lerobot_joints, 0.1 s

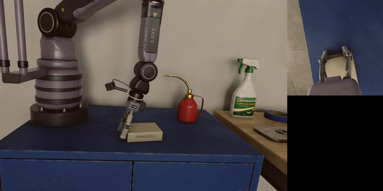R joints 27 60 123 -44 16 6, 246 -169 923, -30 -6 -95, -18 98 0, 42. Camera 256 -740 1168, 8 97 -22, 100 -7 7
{"j1.pos": 27.1, "j2.pos": 59.9, "j3.pos": 122.5, "j4.pos": -43.5, "j5.pos": 16.1, "j6.pos": 6.4, "grip.pos": 46}

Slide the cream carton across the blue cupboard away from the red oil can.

{"j1.pos": 25.7, "j2.pos": 60.1, "j3.pos": 119.8, "j4.pos": -36.7, "j5.pos": 18.0, "j6.pos": 0.7, "grip.pos": 46}
